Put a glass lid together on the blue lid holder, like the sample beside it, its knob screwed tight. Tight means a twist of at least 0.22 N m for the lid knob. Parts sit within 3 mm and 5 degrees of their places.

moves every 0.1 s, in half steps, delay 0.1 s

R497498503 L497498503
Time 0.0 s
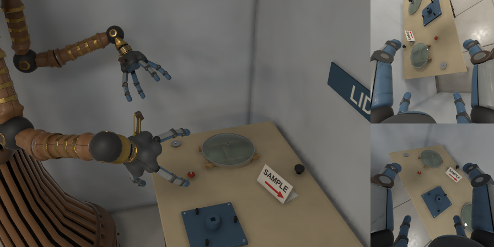C534 R474688481543566562560530426196t500390679i609500679m500609679r391500679e358666492 L450702623551570451424510435195t500610679i610500679m500390679r390500679e313671641

B501497502
B505491507
L499500499 B509482513
B514473519
B518465525
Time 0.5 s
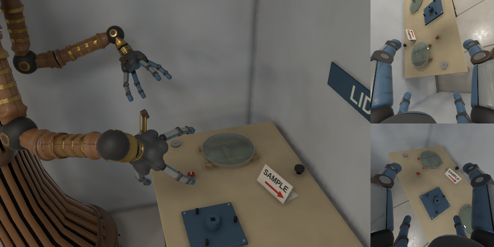C534 R482687481540566563563530428196t500390679i609500679m500609679r391500679e367666487 L453702622553570452427509432195t500610679i610500679m500390679r390500679e316671634

B521458531
B524453534
B527450537
B528448539
B528447540
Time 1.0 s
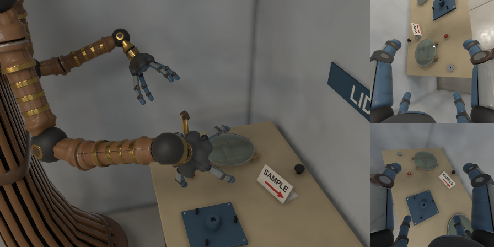C534 R513688481531566568572530438196t500390679i609500679m500609679r391500679e398665472 L466702617559570460437510423195t500610679i610500679m500390679r390500679e328671611

B528448539
B526450537
R496496501 B524454534
B521459530
B517465525
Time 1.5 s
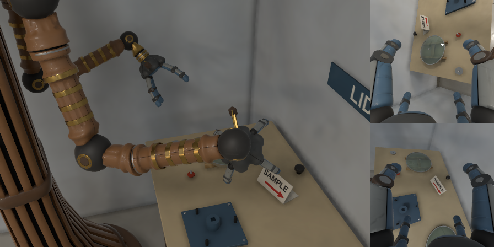C534 R545688486521566572580530448196t500390679i609500679m500609679r391500679e431666462 L479702614564571469448510415195t500610679i610500679m500390679r390500679e342671590

B513473520
B509482514
B505491507
hold
hold
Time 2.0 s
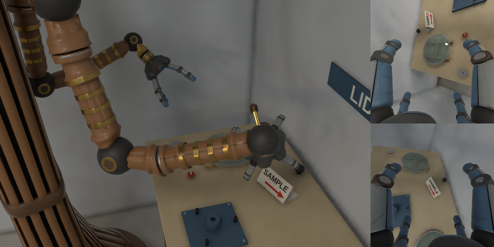C534 R554688489518566573582530452196t500390679i609500679m500609679r391500679e442666460 L483702614565570472452510413195t500610679i610500679m500390679r390500679e348671583

hold
hold
hold
hold
hold
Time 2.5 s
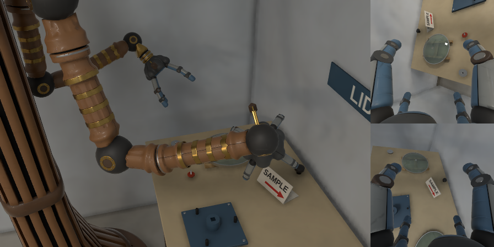C534 R554688489518566573582530452196t500390679i609500679m500609679r391500679e442665459 L483702614565571472452510413195t500610679i610500679m500390679r390500679e348671584

hold
hold
R493496504 L494500503
R481498512499496496500t500506500i494500500m500494500r506500500 L487508512
R466500523496490490500t500512500i489500500m500489500r511500500 L475520523501500501500
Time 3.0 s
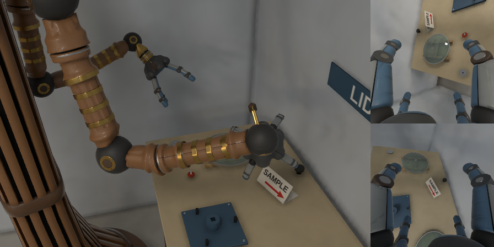C534 R553688490518566573583529453196t500392679i608500679m500608679r392500679e441666461 L482703615565570472452510413195t500610679i610500679m500390679r390500679e347671583

R455498533488480478500t500511500i489500500m500489500r511500500 L460532539505500506500
R447498537483470470500t500509500i489500500m500489500r511500500 L448540550511498509500
R447498537482462465500t500506500i489500500m500489500r511500500 L444546557514498512500
R453498532480458464500t500505500i489500500m500489500r511500500 L442548558516498515500
R458498531479458465500t500505500i489500500m500489500r511500500 L442548558518496516500
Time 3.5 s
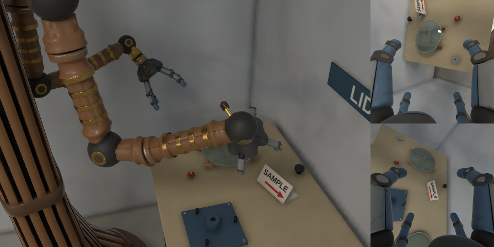C534 R540688499518572568597497477164t500407679i590500679m500590679r410500679e431670474 L468715629559579480451514414195t500610679i610500679m500390679r390500679e344671582

R458500531479458465500t500507500i489500500m500489500r511500500 L442548556516498518500
R458500531479456465500t500508500i489500500m500489500r511500500 L441548557515498516500
R456498532480456467500t500508500i489500500m500489500r511500500 L441550560516496515500
R456498532480456469500t500508500i489500500m500489500r511500500 L441550560518496516500
R455498531480456469500t500509500i489500500m500489500r511500500 L442548558518498516500
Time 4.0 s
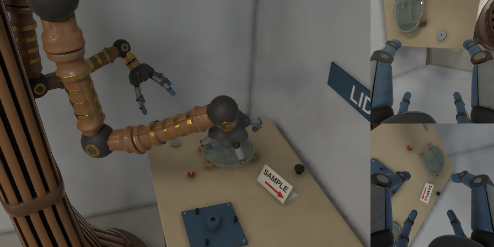C534 R530689506517578561593466517139t500417679i575500679m500575679r425500679e424671485 L454728644548588492451520415195t500610679i610500679m500390679r390500679e342671581

R456498529480454469500t500509500i488500500m500488500r512500500 L442548558518498516500
R456498532481454471500t500509500i488500500m500488500r512500500 L442548556516498515500
R458500531480452472500t500509500i488500500m500488500r512500500e470496544 L444546554514496515500
R456500529480452472500t500511500i487500500m500488500r512500500 L451542550512496510500
R456500529481452474500t500512500i487500500m500487500r513500500 L460532539508498506500
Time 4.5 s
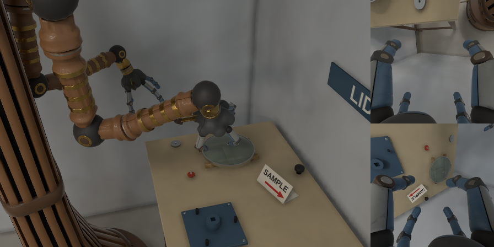C534 R518689515515584553562450561109t500431679i559500679m500559679r441500679e415671498 L438742661535593506449524417195t500610679i610500679m500390679r390500679e342671581

R456500529481452474500t500512500i487500500m500487500r513500500 L472522526
R456498529481452477500t500513500i487500500m500487500r513500500 L487510512501500501500
R456498529481450477500t500513500i487500500m500487500r513500500
R459500529481450477500t500513499i494500499m500494499r506500499
R459500529483450478500t500513499i494500499m500494499r506500499e464494511
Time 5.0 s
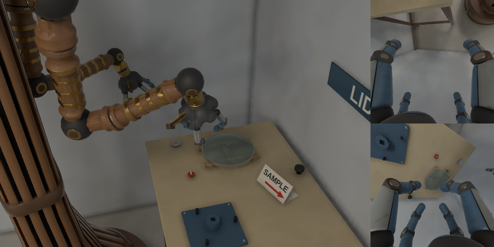C534 R505689524514589543507456589067t500452679i539500679m500539679r461500679e401669506 L433746666533594508449525418195t500610679i610500679m500390679r390500679e342671581

R456500529482448481500t500506499i498500499m500498499r502500499e466494507 L499498499
R456500529482448481500t500506498i487500496m500487496r513500496
R452500533484450482500t500501500i499500500m500499500r501500500
R448500535485456484500t500503501m500500501r500500501
R452500531491472490500i505500502e453488505
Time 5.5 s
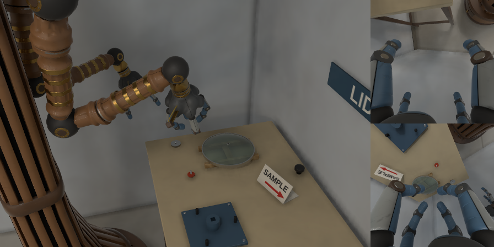C534 R493690533512593534457474586053t500461678i533500678m500533678r467500678e389666507 L433746666533594508449525418195t500610679i610500679m500390679r390500679e342671581

R462500524496486496500t500503501e464486520
R480500513t500508497i488500495m500488495r512500495e481492518 L499498499
R494500503t500502500i501500500m500501500r499500500
Ri502500501
hold
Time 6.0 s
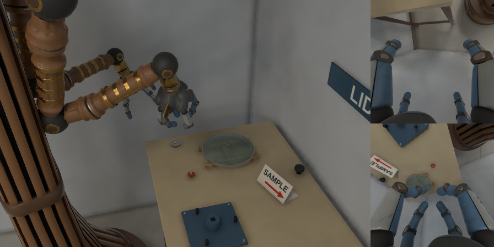C534 R488690536512594533451476584048t500466678i533500678m500533678r467500678e384665509 L433746666533594508449525418195t500610679i610500679m500390679r390500679e342671581

Rm500503501r497500501
hold
R497498497 L497498497
R496498496
L499498496
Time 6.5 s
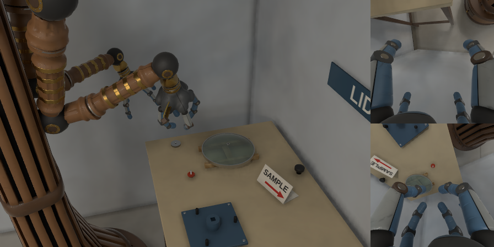C534 R487690536512594533452476584051t500465679i535500679m500535679r465500679e384665510 L433746666533594508449525418195t500610679i610500679m500390679r390500679e342671581

hold
hold
L499498499
R499502499 L499500499
R499508499e503510500 L499506499e501508501
R499518499e503522500 L499518499e501520501
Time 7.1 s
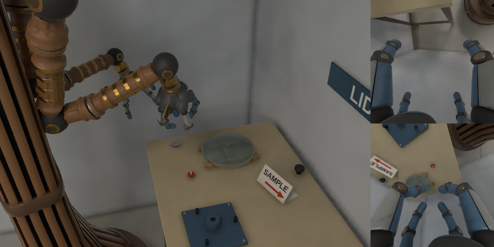C534 R487691536512594533452476584051t500465679i535500679m500535679r465500679e383665510 L433747666533594508449525418195t500610679i610500679m500390679r390500679e342671581

R500528497e503532500 L499528499e501532501
R500538497e501538499 L499536499e501538501
R497546497e499540499 L500544497e501540501
R497550497e497540500 L500548497e503540500
R499544499e500540500 L499544499e503540500
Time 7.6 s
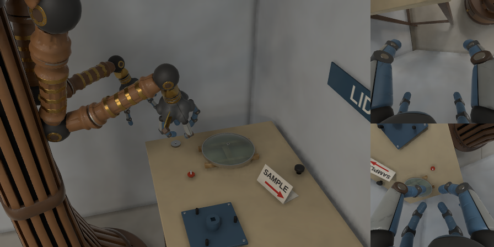C534 R488702536512594533451476584051t500465679i535500679m500535679r465500679e383675510 L433758666533594508449525418195t500610679i610500679m500390679r390500679e342682581

R499538499e503540500 L499538499e500540500
R497538497e503540500 L499536499e500540500
R497540497e501542499 L499538499e501540501
R499540499e501542499 L499540499e501540501
R500538497e503542500 L500538497e501540501
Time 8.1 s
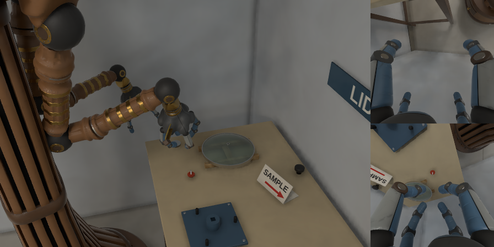C534 R487714536512594533451476584051t500465679i535500679m500535679r465500679e383686509 L433770666533594508449525418195t500610679i610500679m500390679r390500679e342693581

R500538497e503542500 L500538497e500540500
R499540499e503540500 L499540499e500540500
R499538499e503540500 L499538499e501540501
R499538499e503540500 L499536499e501540501
R497540497e501540499 L499538499e501540501
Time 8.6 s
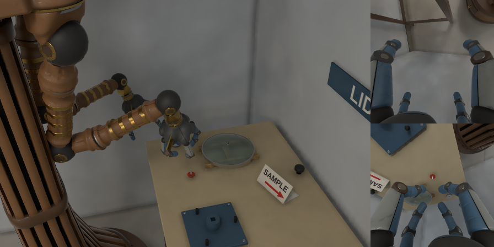C534 R488724536512594533452476584051t500465679i535500679m500535679r465500679e383695510 L433780666533594508449525418195t500610679i610500679m500390679r390500679e342702581

R497540497e501540499 L499538499e500540500
R500538497e503542500 L499536499e500540500
R500538497e503542500 L499538499e501540501
R499538499e503542500 L500538497e501540501
R499540499e501542499 L501538499e501540501
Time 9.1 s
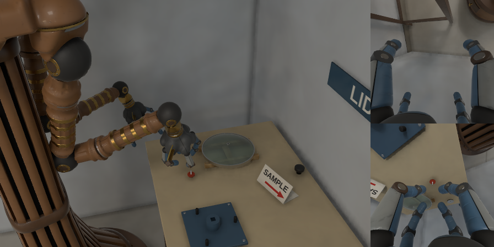C534 R488736536512594533452476584051t500465679i535500679m500535679r465500679e383709510 L433792666533594508449525418195t500610679i610500679m500390679r390500679e342715581

R499540499e501542499 L499540499e501540501
R499534499e503542500 L499534499e500540500
R499526499e508542500 L499526499e500540500
R500516497e507530499 L499516499e500528500
R500506497
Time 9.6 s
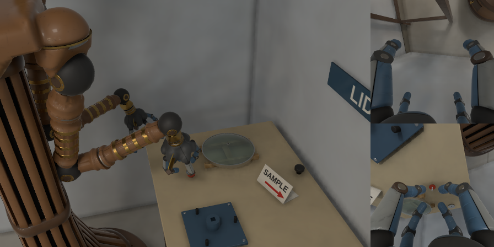C534 R487744536512594533452476584051t500465679i535500679m500535679r465500679e384720510 L433801666533594508449525418195t500610679i610500679m500390679r390500679e342726581

hold
hold
hold
hold
R501514510504500499500e489492521
R505532523510500496500e477482546
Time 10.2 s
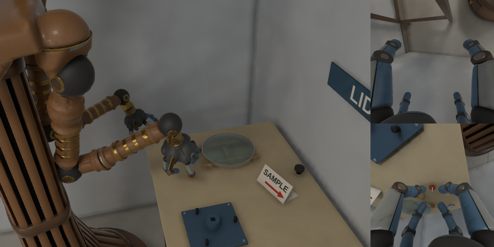C534 R488745536512593534451476584051t500465679i535500679m500535679r465500679e383719511 L433801666533594508449525418195t500610679i610500679m500390679r390500679e342726581

R510550537519500494500e466468569
R512560546527500491500e466462575
R512560543523502492500e475470553
R510554534514502492500e485486525
R508540523e490494509
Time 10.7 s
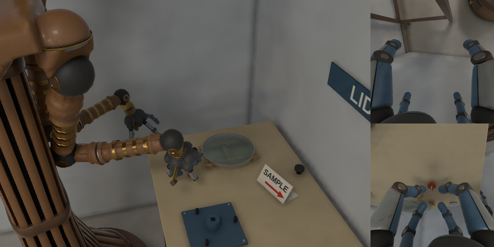C534 R491758547516586549450464579051t500465679i535500679m500535679r465500679e378713524 L433801666533594508449525418195t500610679i610500679m500390679r390500679e342726581

R504524513e496498504
R500512506e499498501
Re500498500
hold
hold
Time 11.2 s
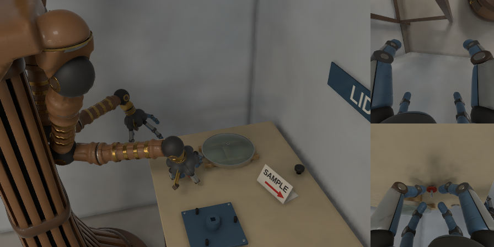C534 R492764551518584551449463578051t500465679i535500679m500535679r465500679e376712526 L433801666533594508449525418195t500610679i610500679m500390679r390500679e342726581

R500500500496500501500t500503500i497500500m500498500r502500500
R503502503488500505500t500505500i495500500m500496500r504500500
R503502506481500506500t500505500i495500500
R503502506476500509500t500505500i495500500m500495500r505500500
R503502506471500510500t500504500i495500500m500495500r505500500e533516486
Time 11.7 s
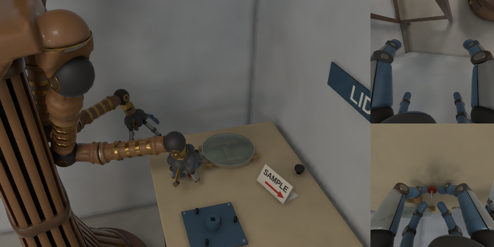C534 R492765552514590542451470582043t500469679i531500679m500532679r468500679e380714523 L433801666533594508449525418195t500610679i610500679m500390679r390500679e342726581

R505502506470500509500t500503500m500495500r505500500
R504502507471500510500t500504498i495500498m500495498r505500498
R503502506470500511500t500510496i487500494m500487494r513500494
R501504504471500510500t500500501i499500500m500499500r501500500e556520481
R501506504476498509500t500497502i503500502m500502502r498500502
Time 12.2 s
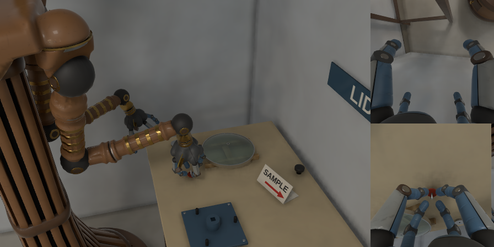C534 R493766553505599514453490588024t500478676i521500676m500522676r478500676e393719518 L433801666533594508449525418195t500610679i610500679m500390679r390500679e342726581

R501506501481498506500
R499504499487500504500
R499502499494500503500
hold
hold
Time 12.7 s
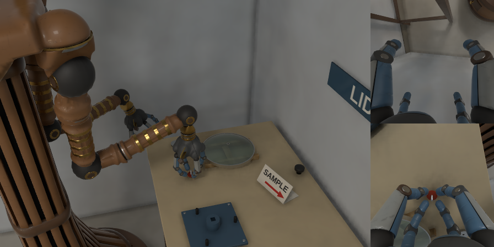C534 R493767553500600500453500588034t500473679i527500679m500526679r474500679e399722515 L433801666533594508449525418195t500610679i610500679m500390679r390500679e342726581

hold
Rt500506500i495500500m500495500r505500500
hold
Rt500506500i494500500m500495500r505500500
Rt500506500i494500500m500495500r505500500
Rt500506500i494500500m500495500r505500500
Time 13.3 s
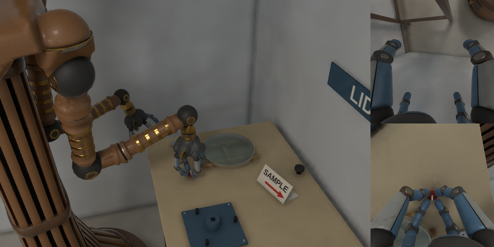C534 R493767553500600500453500588023t500479679i522500679m500521679r479500679e399721515 L433801666533594508449525418195t500610679i610500679m500390679r390500679e342726581

Rt500506500i494500500m500495500r505500500
Rt500506500i494500500m500494500r506500500
Rt500506500i494500500m500494500r506500500
Rt500506499i493500499m500494499r506500499
Rt500506499i493500499m500494499r506500499
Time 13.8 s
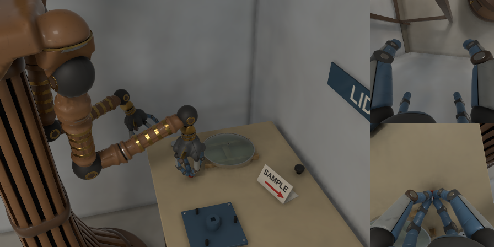C534 R493767553500600500453500588006t500488680i514500680m500514679r486500680e399721515 L433801666533594508449525418195t500610679i610500679m500390679r390500679e342726581

Rt500505499i493500499m500494499r506500499
Rt500503498i495500497m500497498r503500498
Rt500505496i491499494m500492495r507500496
Rt500506496i491500494m500490494r509500494
R499494499i492500495r508500495
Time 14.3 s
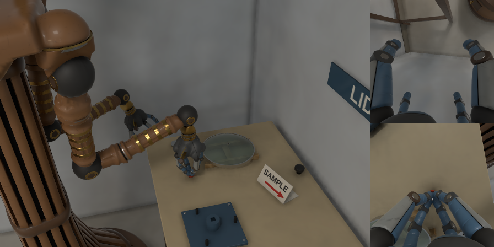C534 R493767553500600500453500588002t500491679i510500679m500512679r489500679e399721515 L433801666533594508449525418195t500610679i610500679m500390679r390500679e342726581

R499488499i493500496m500491495
R499480496
R499474496
R504464496501500499500e514500503
R512450492502500496500e517502504
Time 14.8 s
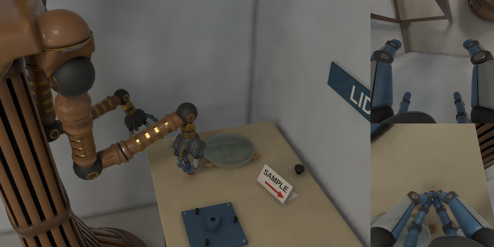C534 R493762553501600500453500588001t500491679i510500679m500511679r489500678e401722515 L433801666533594508449525418195t500610679i610500679m500390679r390500679e342726581

R515448489503500494500
R515458489503500494500e514498509
R512472492t500507496i492500496m499489494r509501495e505494523
R504488496i491501495m499488493r511501494e501496516
Rt500506497i494501497m499491495r508501496
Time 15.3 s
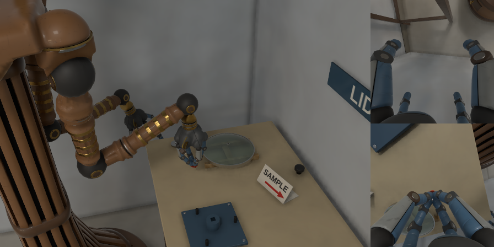C534 R497752551504600502453500588001t500491679i510500679m500511679r489500678e403721518 L433801666533594508449525418195t500610679i610500679m500390679r390500679e342726581

hold
hold
R507492490500498494500i494500496
R518484481500496489500
R524480476499494482500
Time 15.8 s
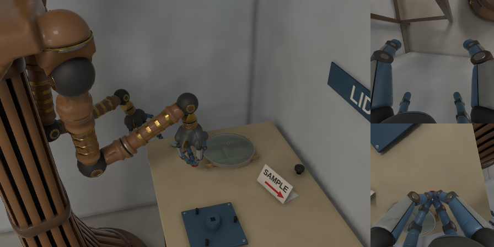C534 R498751551506600502452501588001t500491679i510501679m500511679r489500679e403722517 L433801666533594508449525418195t500610679i610500679m500390679r390500679e342726581

R529476473500492476500
R531474472500492473500e478500485
R530474470498492474500e473498492
R525478474498494480500t500506496i493500497m499489494r509501495e483500494
R521482481498496486500i495500497m499490494r508501495e497502494
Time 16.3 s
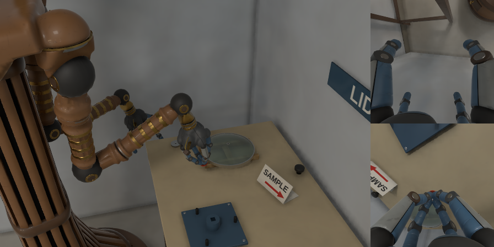C534 R508744543529596503447513584001t500491679i510500679m500511679r489500678e398722512 L433801666533594508449525418195t500610679i610500679m500390679r390500679e342726581

R512490489e502502496
hold
hold
hold
R517496492499498501500
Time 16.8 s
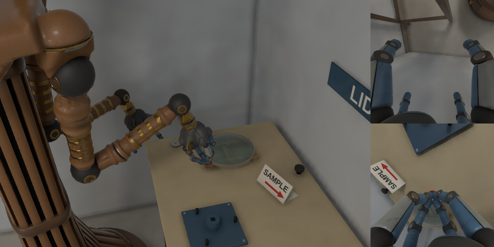C534 R510743542533594502447516583001t500491679i510500679m500511679r490500678e398722512 L433801666533594508449525418195t500610679i610500679m500390679r390500679e342726581

R535496487497496503500
R533498486
R522498488501498501500
R513496491501496501500
R513496493
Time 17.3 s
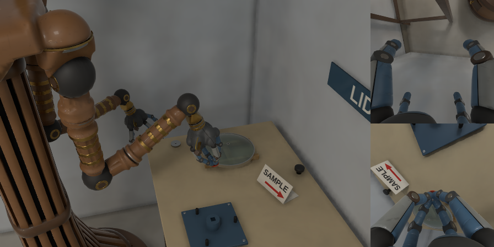C534 R517742539531595502444516581001t500491679i510500679m500511679r490500678e411725504 L433801666533594508449525418195t500610679i610500679m500390679r390500679e342726581

R514496492499498501500e537504472
R516496491500498503500e541504468
R517496492501498501500e544504459
R516498491501496501500e545502451
R514498492e558500427
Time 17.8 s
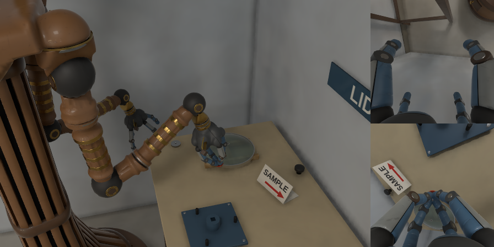C534 R522741538529596502442516580001t500491679i510500679m500511679r490500678e422726494 L433801666533594508449525418195t500610679i610500679m500390679r390500679e342726581

R514498492501498501500i493500497m499488493r509501495e576494400
R519500482501496504500t500507496m499487492r510501494e590484391
R543496461500492508500t500508495i492500496m499486491r512501493e595474405
R562494440501488513500e587470426
R553494422502486511500e549478444
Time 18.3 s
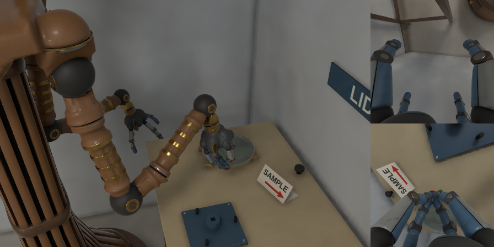C534 R532741529524597502437514576000t500491678i510500679m500511678r490500678e445721469 L433801665533594508449525418195t500610679i610500679m500390679r390500679e342726581

R524496410500488508500
R494500419497490506500
R473502432494492503500 L497498500
R470504444493492501500
R475504461493494501500
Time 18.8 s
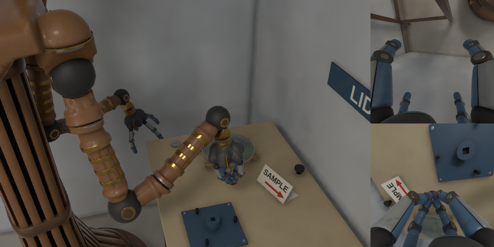C534 R531742509519598502429512569000t500491678i510500679m500511678r490500678e438722464 L433801665533594508449525418195t500610679i610500679m500390679r390500679e342726581

R481504474494498500500
R481502479494498500500t499507496m499487492r511501493e487500482
R480500481494498500500t499505497i495500497m499490494r508501495e497492462
R481500479494496500500t499506497i494500497m499489494r509501495e501488450
R483502478494496500500t499507496i493501496m499487492r510501494e510478428
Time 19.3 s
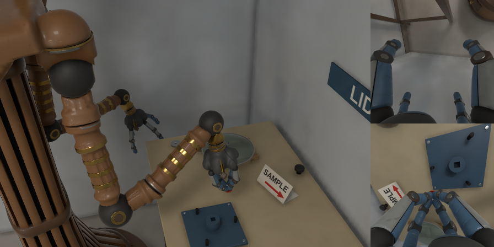C534 R526742503520598497427517566001t500491678i510500679m500511678r490500678e434721456 L433801666533594508449525418195t500610679i610500679m500390679r390500679e342726581

R483502478494498500500t499506497i494500497m499489494r509501495e526460398
R477502475496496501500t499507496i493500496m499487492r510501494e530446382
R470504468496494501500t499508496i492500496m499486492r512501494e528436379
R469504463494496500500e525430385
R466504463494496500500e524426399
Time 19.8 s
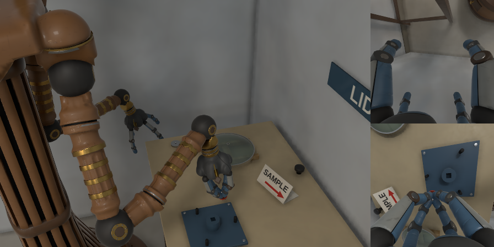C534 R520744494521597491425522562000t500491679i510500679m500511678r490500678e440706425 L433801665533594508449525418195t500610679i610500679m500390679r390500679e342726581

R465504462493494501500r512501493e522422406
R464506457494492503500e522414409
R464510457496492504500e519410417
R473516471e519428441
R485520487e521452467
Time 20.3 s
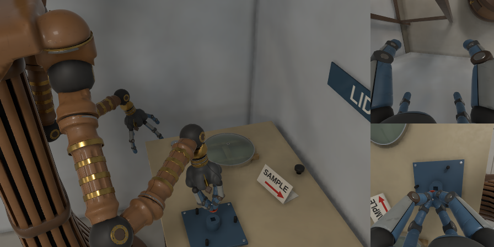C534 R512746484521597487422525557000t500491679i510500679m500511678r490500678e444688405 L433801665533594508449525418195t500610679i610500679m500390679r390500679e342726581

R493512495t499507496i493500496m499488493r510501494e515476486
R499500499500500500500i492500496m499487492r511501493
Ri493500496m499488493r510501494
Rt499506497i494500497m499490494r508501495
hold
hold
